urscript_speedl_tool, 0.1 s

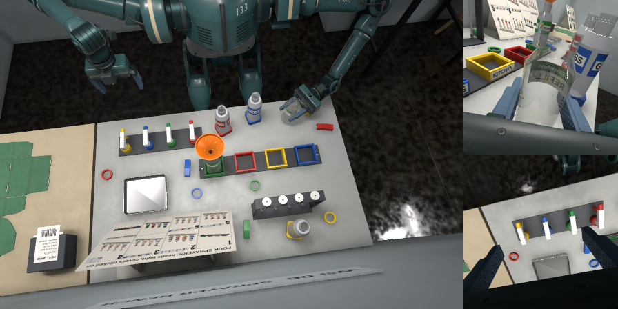R -361 735 498, 0 100 0, 99 0 13, 110. L 204 950 516, -83 14 -54, -55 0 83, 49. Base. Camera 1021, -1 94 34, 100 1 0

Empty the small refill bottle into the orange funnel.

speedl(in_tool([0.000, 0.000, 0.000, 0.00, 0.00, 0.00]), a=5) # right
rq_move(0) # right
speedl(in_tool([0.000, 0.000, 0.000, 0.00, 0.00, 0.00]), a=5) # left
rq_move(50) # left
set_base([0.000, 0.000, 0.00])
